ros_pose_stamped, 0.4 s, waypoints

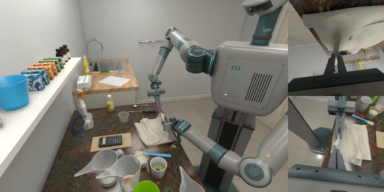R 11 -468 889, 32 46 -83, 77 -64 -6, 2. L 76 -396 849, -52 -70 -49, 80 -60 0, 11. Camera 862 -38 1508, -73 -50 -46, -56 83 0
right_pose: {position: {x: 0.0109, y: -0.4679, z: 0.8893}, orientation: {x: -0.870, y: -0.399, z: -0.250, w: 0.147}}
right_gripper: {position: 0.0022}
left_pose: {position: {x: 0.0759, y: -0.3965, z: 0.8493}, orientation: {x: 0.771, y: 0.385, z: -0.453, w: 0.227}}
left_gripper: {position: 0.0107}

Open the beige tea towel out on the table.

right_pose: {position: {x: 0.0104, y: -0.4676, z: 0.8895}, orientation: {x: -0.870, y: -0.399, z: -0.250, w: 0.147}}
right_gripper: {position: 0.0112}
left_pose: {position: {x: 0.0766, y: -0.3965, z: 0.8487}, orientation: {x: 0.771, y: 0.385, z: -0.453, w: 0.227}}
left_gripper: {position: 0.0056}
